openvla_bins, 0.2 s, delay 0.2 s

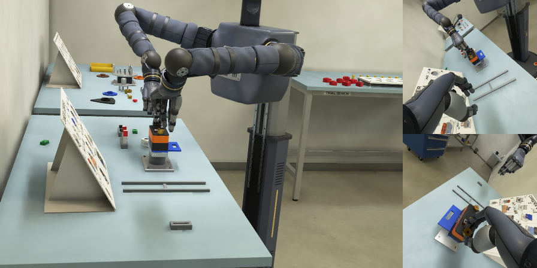R -158 -47 1982, -8 96 27, 24 28 -93, 13, tips 14 33 124, 24 63 125, 5 59 124, -10 43 56, -22 42 51. L -90 -25 1587, -8 96 27, 29 28 -91, 26, tips 14 -26 124, 24 -67 125, 6 -67 125, -10 -40 66, -22 -39 60. Base. Camera 1490, 8 -96 -27

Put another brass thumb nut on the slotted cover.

128 128 128 121 200 149 0 128 127 129 128 128 128 128 128 128 128 128 128 128 128 128 128 128 128 128 128 128 70 128 128 128 128 128 128 128 128 128 128 128 128 128 128 128 128 128 128
